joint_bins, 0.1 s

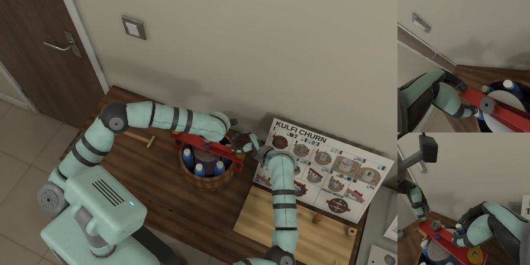R joints 71 49 -41 79 136 -65 38, 582 -64 253, -41 74 -52, 87 49 0, 25, tips 13 20 105, 18 58 105, 3 58 105. L joints 138 24 -119 72 155 -116 171, 541 56 270, 0 0 -100, -25 -97 0, 38, tips 13 -14 104, 18 -64 105, 3 -65 105. Torso joints 213. Base. Camera 64 -359 1352, 38 33 -86, 61 -79 -4

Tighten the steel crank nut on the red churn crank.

127 127 127 129 127 128 128 80 128 129 128 128 127 128 128 127 128 125 122 128 120 128 127 127 119 128 128 128 128 128 128 128 128 128 128 128 128 128
